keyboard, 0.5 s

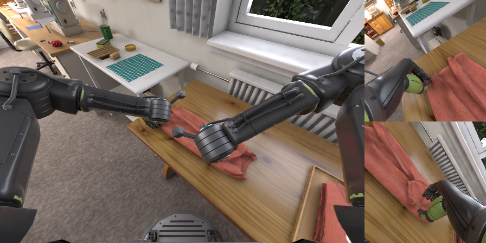R 129 439 239, 15 99 -8, 46 0 89, 37, tips 15 21 124, 21 72 125, 4 72 125, -12 72 121, -28 75 109. L -95 486 417, 17 97 15, 69 -1 -73, 0, tips 16 -39 125, 21 -54 127, 5 -50 126, -13 -47 122, -28 -49 109. Base. Head 0 49. Camera 509, 0 75 66, 100 0 0

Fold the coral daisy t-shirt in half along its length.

R> a3 f9 w4
